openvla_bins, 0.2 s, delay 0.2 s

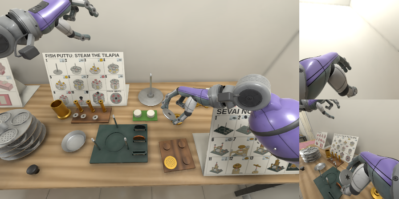R 70 45 443, -55 71 44, -42 -70 58, 49, tips 15 15 125, 24 79 126, 6 78 125, -10 41 59. L -182 -224 403, 44 -7 89, -37 89 26, 53, tips 15 -13 124, 23 -82 125, 6 -82 125, -10 -40 65. Base. Head 0 48. Camera 620, 0 -67 -74

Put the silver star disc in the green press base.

117 109 123 119 121 150 91 128 128 128 128 128 128 128 128 128 128 128 128 152 154 128 117 136 162 125 128 125 128 128 131 128 128 130 128 128 128 127 128 128 128 128 128
